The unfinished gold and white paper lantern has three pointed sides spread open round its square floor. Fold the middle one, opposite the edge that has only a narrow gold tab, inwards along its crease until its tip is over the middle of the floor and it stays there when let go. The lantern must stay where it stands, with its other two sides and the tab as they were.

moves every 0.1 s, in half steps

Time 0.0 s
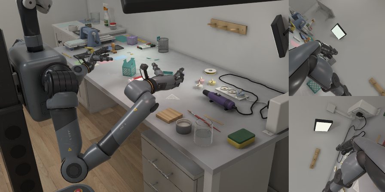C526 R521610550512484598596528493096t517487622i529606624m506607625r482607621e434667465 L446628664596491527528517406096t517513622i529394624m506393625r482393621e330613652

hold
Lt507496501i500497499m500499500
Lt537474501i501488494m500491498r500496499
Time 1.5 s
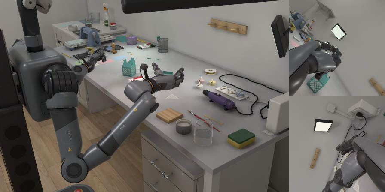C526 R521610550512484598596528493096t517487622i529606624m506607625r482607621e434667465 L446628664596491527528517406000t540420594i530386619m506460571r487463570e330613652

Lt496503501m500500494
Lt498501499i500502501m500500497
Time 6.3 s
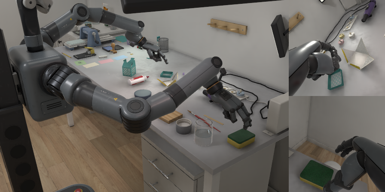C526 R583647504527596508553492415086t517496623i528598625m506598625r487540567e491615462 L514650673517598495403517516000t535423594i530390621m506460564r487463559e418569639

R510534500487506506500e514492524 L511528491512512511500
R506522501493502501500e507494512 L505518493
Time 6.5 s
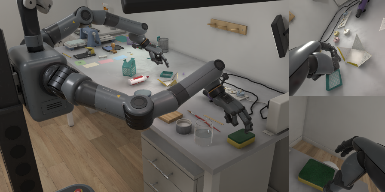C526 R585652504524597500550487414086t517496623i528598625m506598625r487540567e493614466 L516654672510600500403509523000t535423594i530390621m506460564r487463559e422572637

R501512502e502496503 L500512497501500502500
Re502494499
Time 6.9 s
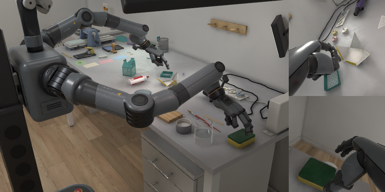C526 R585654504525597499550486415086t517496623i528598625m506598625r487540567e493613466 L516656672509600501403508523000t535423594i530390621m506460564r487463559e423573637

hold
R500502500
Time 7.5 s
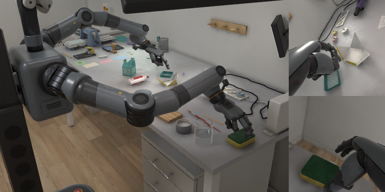C526 R586660504525597499551486415086t517496623i528598625m506598625r487540567e493612466 L516656672509600501403509523000t535423594i530390621m506460564r487463559e423573637

R507540502e503500508
R508536504e504506512
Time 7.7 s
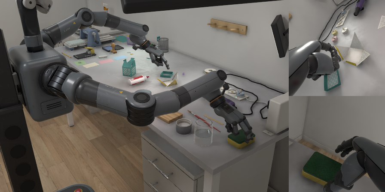C526 R587663505525597499551486415086t517496623i528598625m506598625r487540567e494612468 L516656672509600501403509523000t535423594i530390621m506460564r487463559e423573637

R507534502
R505528503
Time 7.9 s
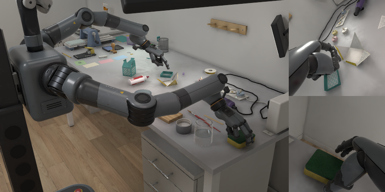C526 R588668505525597499551486415086t517496623i528598625m506598625r487540567e494614469 L516656672509600501403509523000t535423594i530390621m506460564r487463559e423573637

R502520503
R501510502
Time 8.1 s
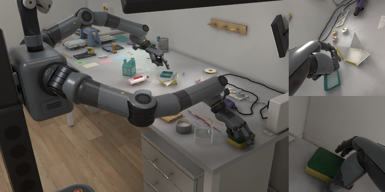C526 R588669505525597499551486415086t517496623i528598625m506598625r487540567e494615470 L516656672509600501403509523000t535423594i530390621m506460564r487463559e423573637

hold
hold
Rt500505500i500496500m500496500
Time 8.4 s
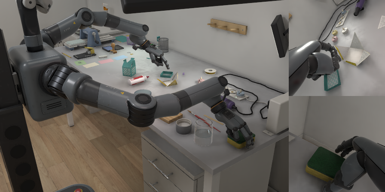C526 R588670505525597499551486415086t517495623i528598625m506598625r487540567e494615470 L516656672509600501403509523000t535423594i530390621m506460564r487463559e423573637

Rt500511500i499491500m500491500
Rt500513500i499489500m500488500
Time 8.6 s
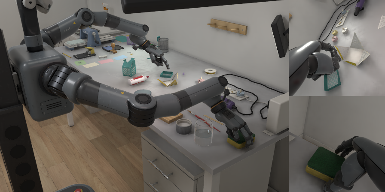C526 R588670505525597499551486415077t517500623i528593625m506594625r487540567e494615470 L516656672509600501403509523000t535423594i530390621m506460564r487463559e423573637

Rt500513500i499489500m500488500
R500500500t500513500i499489500m500488500
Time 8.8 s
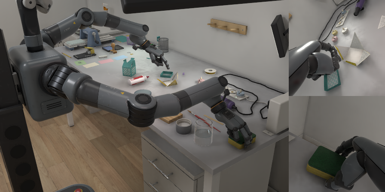C526 R588670505525597499551486415065t517507623i527588625m506587625r487540567e494615470 L516656672509600501403509523000t535423594i530390621m506460564r487463559e423573637

Rt500502500i500501500m500499500
Rt500506500i500499500m500498500r500500499
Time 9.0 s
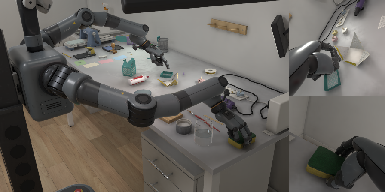C526 R588670505525597499551486415058t517510623i527585625m506584625r487540567e494615470 L516656672509600501403509523000t535423594i530390621m506460564r487463559e423573637

Rt500509500i500497500m500497499r500500497
R500498500
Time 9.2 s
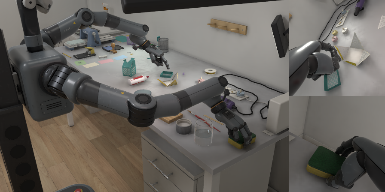C526 R588670505525597499551486415054t517513624i527583625m506583625r487540565e494615470 L516656672509600501403509523000t535423594i530390621m506460564r487463559e423573637

R500492500r500500497
R500482500t501507499i500496499m500496499r500500497
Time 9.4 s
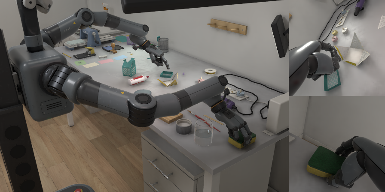C526 R588669505525597499551486415052t517514624i527582625m506583624r487540563e495615470 L516656672509600501403509523000t535423594i530390621m506460564r487463559e423573637

R500470500m500495499r500500497
R498460501t500507499i500496500m500495500r500500497
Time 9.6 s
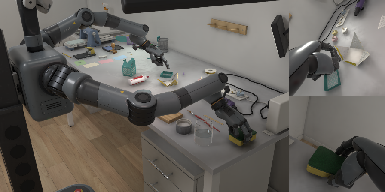C526 R588666505525597499551486415050t517515623i527581624m506582624r487540562e495613469 L516656672509600501403509523000t535423594i530390621m506460564r487463559e423573637

R498454501t500507499i500496500m500495500r500500497
R500458500
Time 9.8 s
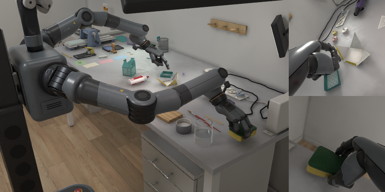C526 R588660505525597499551486415048t517516623i527580625m506580624r487541559e495611469 L516656672509600501403509523000t535423594i530390621m506460564r487463559e423573637

R502468499t501507500i500496500m500495500r500501498
R500478500i500496500r500501498
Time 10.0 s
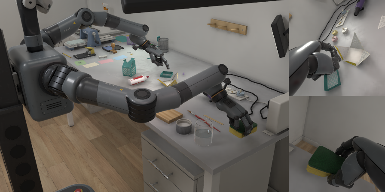C526 R588657505525597499551486415047t517517623i527580625m506579625r487541558e495610468 L516656672509600501403509523000t535423594i530390621m506460564r487463559e423573637

R500488500t500507499i500496500m500495499
Rt500508499i500496500r500501499
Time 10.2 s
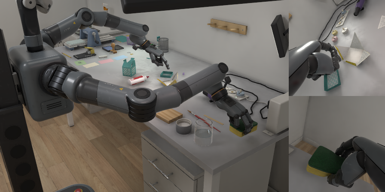C526 R588656505525597499551486415045t517517623i526579625m506579625r487542557e495609468 L516656672509600501403509523000t535423594i530390621m506460564r487463559e423573637

Ri500496500m500495499
Rr500501499
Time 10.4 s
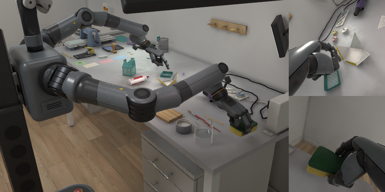C526 R588656505525597499551486415044t517518623i526578625m506578624r487542557e495609468 L516656672509600501403509523000t535423594i530390621m506460564r487463559e423573637

R498498504 L500502500
R494486512t501508499i500496499 L500506497
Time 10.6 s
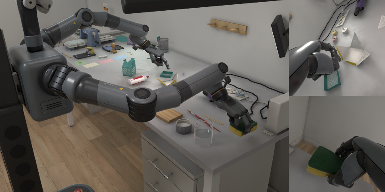C526 R588655506525597499551486415044t517518623i526578625m506578624r486543556e495609468 L516656672509600501403509523000t535423594i530390621m506460564r487463559e423573637

R488474527500496500500 L501514492
R479460550500486500500 L500526484500502500500
